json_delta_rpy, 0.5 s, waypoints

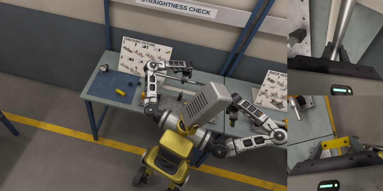R 327 -241 214, 9 -32 -94, -96 -27 0, 80. L 533 191 127, 20 6 -98, 93 29 20, 25. Base. Camera -634 -30 1348, 56 26 -79, 52 -85 8

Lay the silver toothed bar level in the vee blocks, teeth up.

{"right": {"position": {"x": -1.4, "y": -0.3, "z": 0.7}, "rotation": {"roll": 0.0, "pitch": -0.1, "yaw": 0.0}, "grip": 0.63}, "left": {"position": {"x": -30.9, "y": -9.7, "z": 39.5}, "rotation": {"roll": -0.1, "pitch": -0.7, "yaw": 0.4}, "grip": 0.00}, "base": {"forward": -0.1, "left": 0.0, "turn_left": 0.0}}
